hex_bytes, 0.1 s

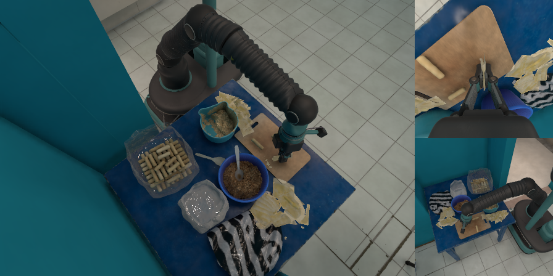R 225 736 252, 3 98 -20, 18 -21 -96, 2. Camera 764, -3 91 41, 100 4 0

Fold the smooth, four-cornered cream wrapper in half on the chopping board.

7FE8027EA71C7FD802ED9
